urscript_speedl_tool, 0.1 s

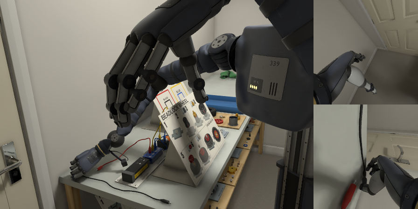R -365 594 949, -74 61 28, -35 0 -94, 12, tips 18 27 107, 18 66 108, 7 43 74, -10 40 66, -22 39 60. L 2 98 311, 0 100 0, 89 0 45, 96, tips 15 12 123, 21 -106 124, 4 -106 125, -13 -107 122, -28 -104 102. Camera 600, -1 31 95, 100 4 0

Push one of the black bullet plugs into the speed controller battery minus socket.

speedl(in_tool([0.018, 0.001, 0.006, 0.00, 0.00, 0.00]), a=5) # right
rq_move(223) # right
set_thumb([0.000, 0.000, 0.000]) # right
set_index([0.000, 0.000, 0.000]) # right
set_middle([0.000, 0.000, 0.000]) # right
set_ring([0.000, 0.000, 0.000]) # right
set_little([0.000, 0.000, 0.000]) # right
speedl(in_tool([0.000, 0.000, 0.000, 0.00, 0.00, 0.00]), a=5) # left
rq_move(0) # left
set_thumb([0.000, 0.000, 0.000]) # left
set_index([0.000, 0.000, 0.000]) # left
set_middle([0.000, 0.000, 0.000]) # left
set_ring([0.000, 0.000, 0.000]) # left
set_little([0.000, 0.000, 0.000]) # left
